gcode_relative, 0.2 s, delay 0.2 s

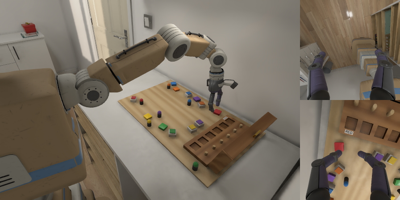R 33 -808 69, -15 -8 -99, -45 89 0, 41, tips 0 -29 146, 0 28 146. L 453 279 250, 0 0 -100, 0 -100 0, 126, tips 0 75 146, 0 -74 147. Base. Camera -452 -269 577, 75 -32 -58, -40 -92 -1

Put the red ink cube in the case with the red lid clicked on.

T1 G91 G1 X3.8 Y-10.4 Z-14.1 A0.3 B0.0 C0.3 S41.1
